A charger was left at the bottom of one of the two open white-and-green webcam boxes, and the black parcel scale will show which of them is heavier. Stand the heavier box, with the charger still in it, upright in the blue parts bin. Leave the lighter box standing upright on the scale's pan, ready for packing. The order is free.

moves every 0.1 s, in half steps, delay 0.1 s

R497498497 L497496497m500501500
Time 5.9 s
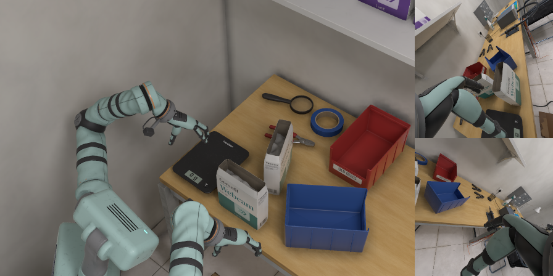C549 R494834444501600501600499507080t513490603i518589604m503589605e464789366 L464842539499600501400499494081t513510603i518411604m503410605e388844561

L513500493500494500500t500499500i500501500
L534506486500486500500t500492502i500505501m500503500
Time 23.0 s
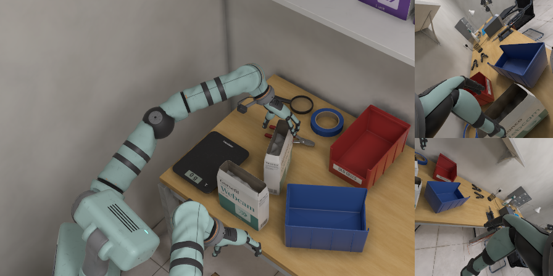C549 R494834444501600501600499507080t513490603i518589604m503589605e464789366 L532860562498600502407498536079t513506604i518415606m504415605e445829541

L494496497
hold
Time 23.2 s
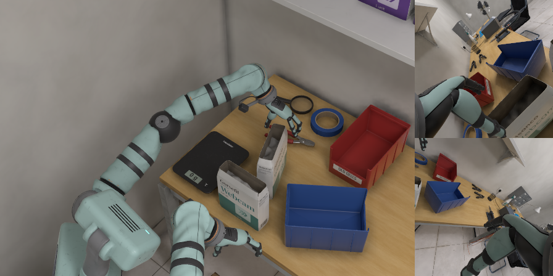C549 R494834444501600501600499507080t513490603i518589604m503589605e464789366 L532861563499600502407498537079t513506604i518415606m504415605e446829541

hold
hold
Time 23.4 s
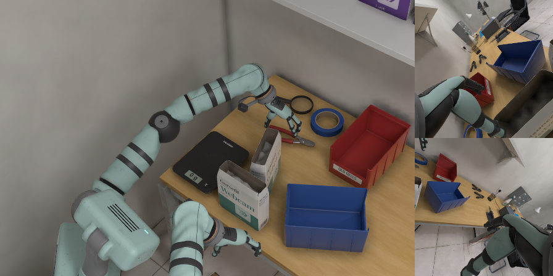C549 R493834444501600501600499507080t513490603i518589604m503589605e464789366 L532860563499600502407498537079t513506604i518415606m504415605e446829541

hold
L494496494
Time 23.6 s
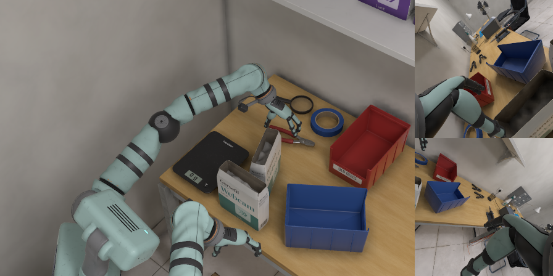C549 R494834444501600501600499507080t513490603i518589604m503589605e464789366 L532861563499600502407498537079t513506604i518415606m504415605e446829541

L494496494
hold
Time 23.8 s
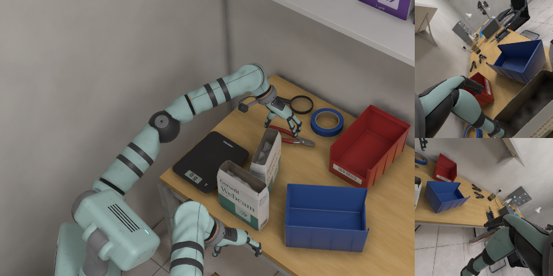C549 R494834444501600501600499507080t513490603i518589604m503589605e464789366 L532861563499600502407498537079t513506604i518415606m504415605e445828542

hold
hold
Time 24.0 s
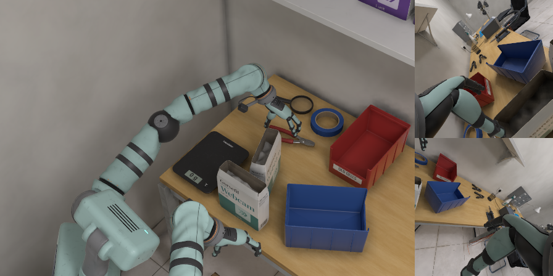C549 R494834444501600501600499507080t513490603i518589604m503589605e464789366 L532861563499600502407498537079t513506604i518415606m504415605e445829542

L472496474e456498532
L447498454e415486553
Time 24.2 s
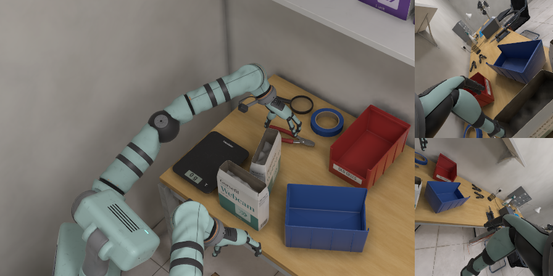C549 R494834443501600501600499507080t513490603i518589604m503589605e464789366 L530861561498600502407498537079t513506604i518415606m504415605e441828545

L442518456e422490543
L454548461499502499500e446500528
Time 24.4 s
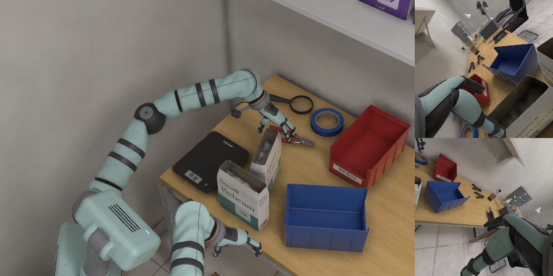C549 R493833444501600501600499507080t513490603i518589604m503589605e464789366 L524863556499600503407498537079t513506604i518415606m504415605e431827550

L475564477499502501500e477502511
L492564491t500497500i500501500m500503500e499504501
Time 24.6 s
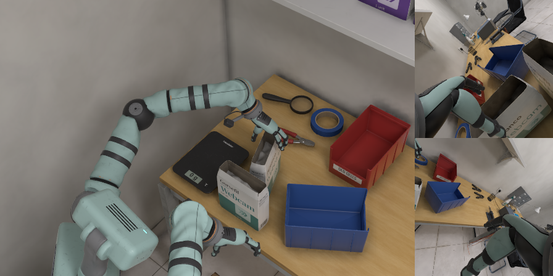C549 R493834443501600501600499507080t513490603i518589604m503589605e464789366 L521870553499600503407498538079t513506604i518415606m504415605e427827552

L497542497t500491500i500506500m500508500
L496520496t500488500i500510500m500512500
